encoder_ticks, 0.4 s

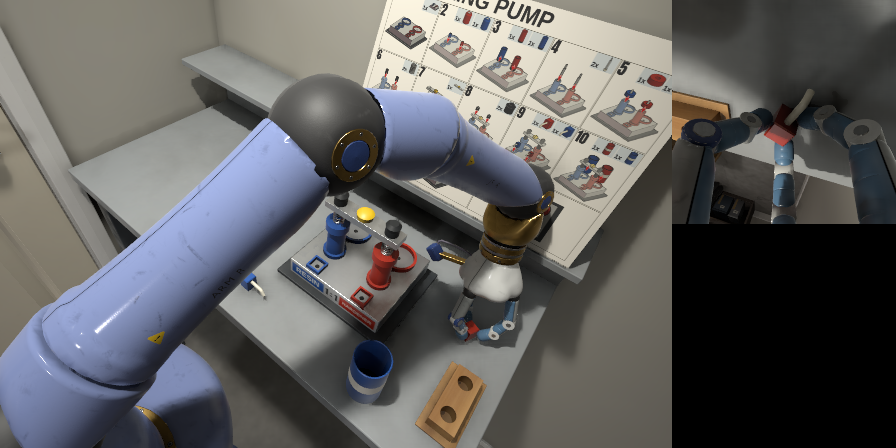R joints 16 53 -17 72 0 65 1, 518 -288 23, -24 -14 -96, 86 -49 -14, 23, tips 0 -20 147, 18 10 147, -16 9 147. Torso joints 530. Base. Camera 105 -231 589, 61 32 -73, 54 -84 8
2230,2646,1849,2867,2049,2792,2056,23,0,-20,147,18,10,147,-16,9,147,530,0,0,2048

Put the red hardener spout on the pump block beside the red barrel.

2230,2646,1849,2866,2049,2792,2056,6,0,-10,142,5,2,140,-2,2,140,530,0,0,2048
